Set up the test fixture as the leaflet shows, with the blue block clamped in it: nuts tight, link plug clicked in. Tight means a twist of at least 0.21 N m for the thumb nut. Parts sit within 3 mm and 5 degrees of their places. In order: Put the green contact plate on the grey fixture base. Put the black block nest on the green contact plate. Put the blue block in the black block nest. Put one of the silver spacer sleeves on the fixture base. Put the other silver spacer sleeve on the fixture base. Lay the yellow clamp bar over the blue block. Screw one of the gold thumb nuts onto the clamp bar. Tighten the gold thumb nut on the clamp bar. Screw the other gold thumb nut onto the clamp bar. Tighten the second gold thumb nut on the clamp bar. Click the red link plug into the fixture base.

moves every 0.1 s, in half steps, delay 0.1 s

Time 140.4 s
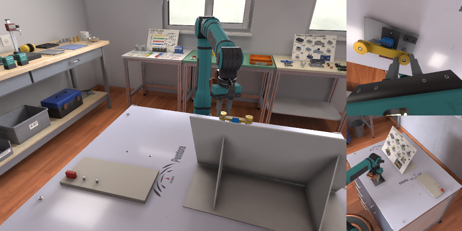C528 R552610460500600500402500478028

hold
hold
R500498502500486500500
R500498502500446500500
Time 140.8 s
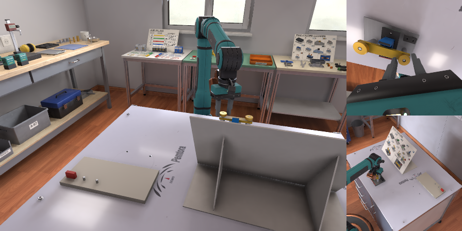C528 R552611460500600500402500478038

R500498502500402500500
R501498502500368500500
R501498503500352500500
R501498503500346500500
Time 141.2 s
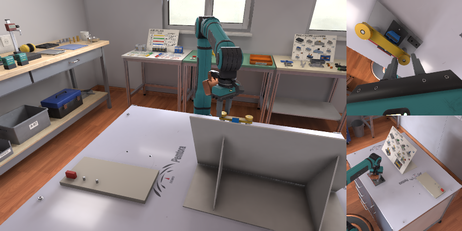C528 R552611460500600500423500436036

R500498503500344500500
R499498503500342500500
R501496502500342500500
R500496502498342500500
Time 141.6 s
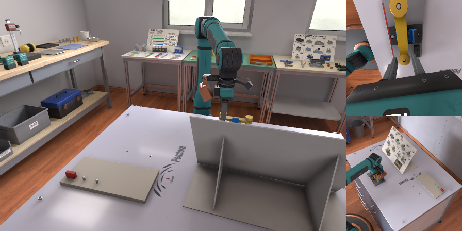C528 R552611460500600500494500400036

R500498502498344500500
R500498502498344500500
R499498502500344500500
R499498502500342500500
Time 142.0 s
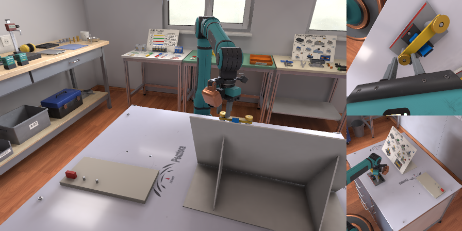C528 R552610460500600500568500427036

R500498503500342500500
R499498503500342500500
R501498502500344500500
R500498502500344500500
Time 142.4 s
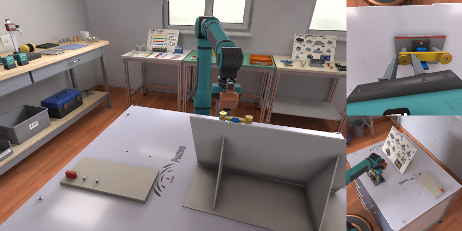C528 R552610460500600500600500501036

R500498502500344500500
R499498502501344498500
R499498502501344498500
R499498502500344500500
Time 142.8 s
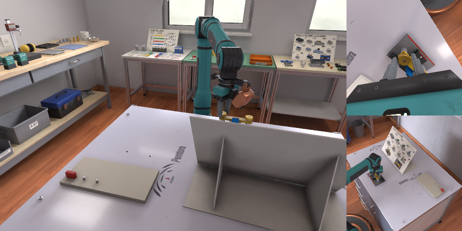C528 R552610460500600500568500573036

R501498502500342500500
R501498502500342500500
R500498502500342500500
R500498502500344500500
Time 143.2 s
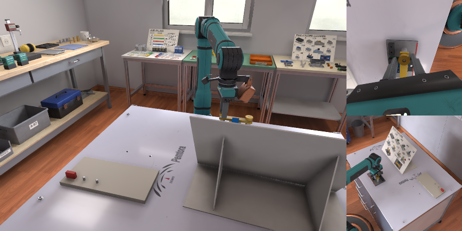C528 R552611460500600500493500600036

R500498502500344500500
R499496502500346500500
R499498502500366500500
R500498503500394500482
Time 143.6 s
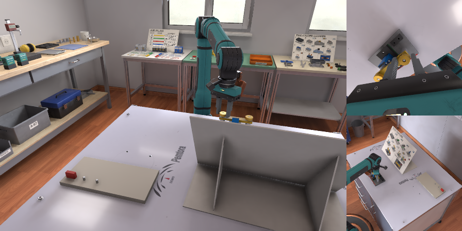C528 R552610460500600500423500563036

R501498502500434500500
R501498502500464500500
hold
R499498503500500500500
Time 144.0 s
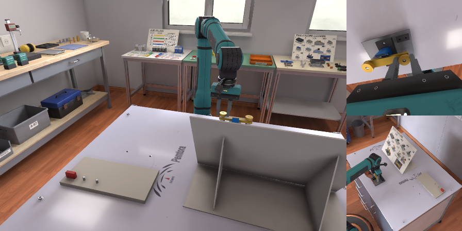C528 R552610460500600499405500531029

R499498503500540500500
R499498503500586500500
R499498503500626500500
R499498503502646499500
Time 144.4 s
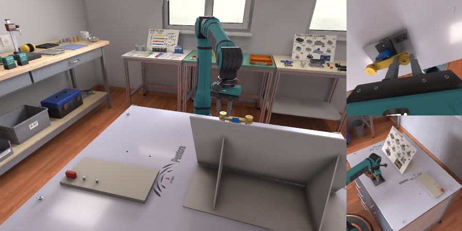C528 R552610460500600499414500551029

R500498503502654499500
R500498503501656499500
R501498503500656500500
R499498502500656500500
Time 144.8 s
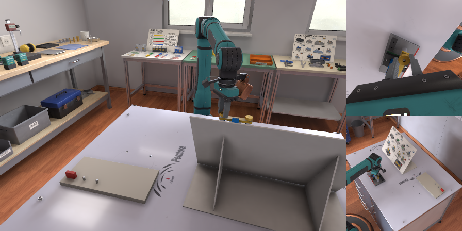C528 R552611460500600500476500597029

R500498502500656500500
R500498502500658500500
R501498502500658500500
R499498503500658500500
